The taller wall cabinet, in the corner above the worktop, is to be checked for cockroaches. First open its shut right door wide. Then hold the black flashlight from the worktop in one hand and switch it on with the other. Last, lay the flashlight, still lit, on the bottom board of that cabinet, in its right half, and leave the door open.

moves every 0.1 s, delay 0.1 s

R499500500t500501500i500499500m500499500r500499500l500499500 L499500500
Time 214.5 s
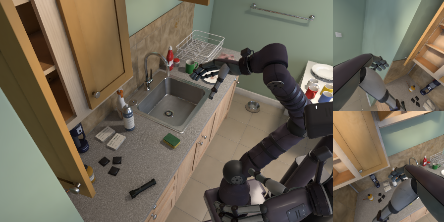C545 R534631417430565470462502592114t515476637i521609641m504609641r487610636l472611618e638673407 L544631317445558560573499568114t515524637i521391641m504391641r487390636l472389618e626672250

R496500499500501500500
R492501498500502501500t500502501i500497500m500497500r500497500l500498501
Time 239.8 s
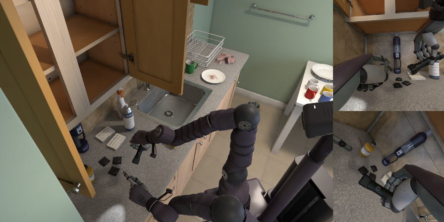C545 R469748438490596526405483526021t514523639i520559640m504558640r487557636l472556621e579654394 L466767395467556576580560491000t534412606i530382640m505468567r491471561l479470556e550680323

R501428513498505513500e504508424
R499428511498506512500e495512431
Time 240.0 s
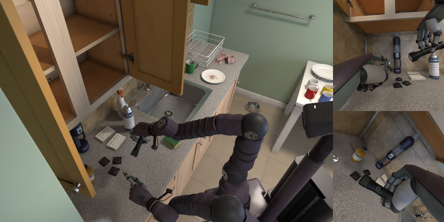C545 R469735440484596525407477529021t514523639i520559640m504558640r487557636l472556621e581655381 L466767395467556576580560491000t534412606i530382640m505468567r491471561l479470556e550680323

R497429509498506512500e492513447
R496429509498506512500e491512461
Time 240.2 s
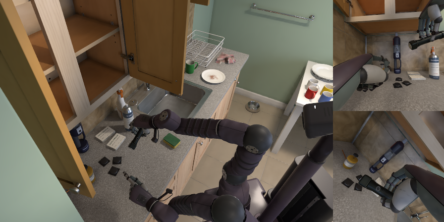C545 R468724442478594524410471533021t514523639i520559640m504558640r487557636l472556621e580657371 L466767395467556576580560491000t534412606i530382640m505468567r491471561l479470556e550680323

R494429509497505512500e490510472
R491429509498505512500e488508481
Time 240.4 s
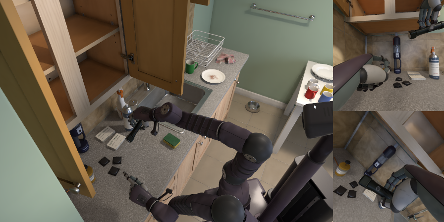C545 R467712444472593524414465536021t514523639i520559640m504558640r487557637l472556621e578659366 L466767395467556576580560491000t534412606i530382640m505468567r491471561l479470556e550680323

R488430509498505513500e486505489
R486431509498505513500e484504495
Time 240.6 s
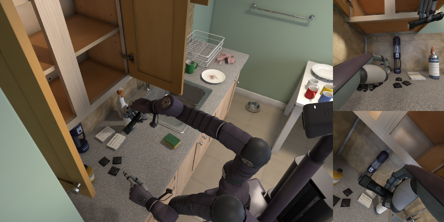C545 R464700445466591523417459539021t514523639i520559640m504558640r487557637l472556621e576660363 L466767395467556576580560491000t534412606i530382640m505468567r491471561l479470556e550680323

R483432511497505513500e481502501
R480434512497505512500e477501506
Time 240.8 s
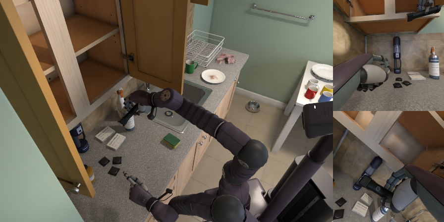C545 R461688447460589523422454542021t514523639i520559640m504558640r487557637l472556621e573661363 L466767395467556576580560491000t534412606i530382640m505468567r491471561l479470556e550680323

R474437515498506513500e473500513
R469440517498505512500e469500519
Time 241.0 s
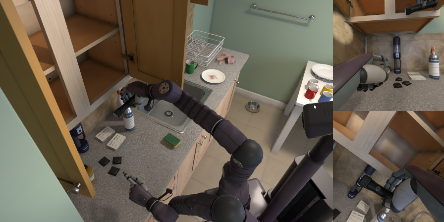C545 R456678450455586523426450545021t514523639i520559640m504558640r487557637l472556621e568661365 L466767395467556576580560491000t534412606i530382640m505468567r491471561l479470556e550680323

R462447522498504509500e459502528 L501499499
R455454525498502504500e450504538
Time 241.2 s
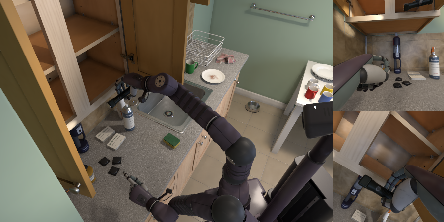C545 R450668453451584523431446548021t514523639i520559640m504558640r487557637l472556621e562661368 L466767395467556576580560491000t534412606i530382640m505468567r491471561l479470556e550680323

R451468529498502501500e445508547
R450480530498501499500t500535488r501493497
